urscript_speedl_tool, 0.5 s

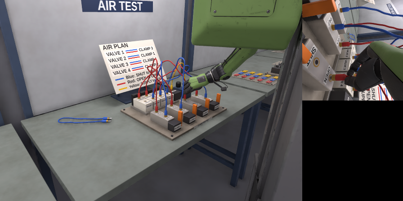R 193 402 1063, -48 68 55, -83 -16 -53, 0, tips 20 41 124, 21 58 125, 6 32 90, -10 41 109. Base. Camera 1361, 0 39 92, 100 0 0

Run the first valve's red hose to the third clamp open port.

speedl(in_tool([0.002, -0.002, 0.002, 0.01, -0.01, 0.01]), a=5)
rq_move(254)
set_thumb([-0.002, -0.038, 0.019])
set_index([0.000, 0.000, 0.000])
set_middle([0.000, 0.000, 0.000])
set_ring([0.000, 0.000, 0.000])
set_base([0.000, 0.000, 0.000])
